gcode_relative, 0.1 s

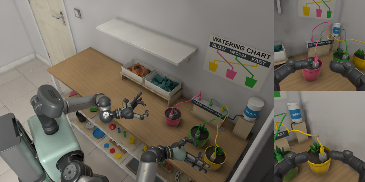R 619 -433 198, 93 -35 -15, -35 -94 0, 34, tips 0 -27 129, 23 103 129, 0 25 131, -23 102 129. L 551 -86 219, 95 -32 0, -32 -95 0, 35, tips 0 27 129, 23 -103 129, 0 -25 131, -23 -103 129. Base. Camera 86 -764 1107, 38 63 -68, 85 -53 -3

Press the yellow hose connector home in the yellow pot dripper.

T1 G91 G1 X-4.5 Y0.1 Z11.7 A0.6 B1.0 C1.2 S34.3
T2 G91 G1 X-0.3 Y-0.1 Z0.2 A0.0 B0.0 C0.0 S34.8
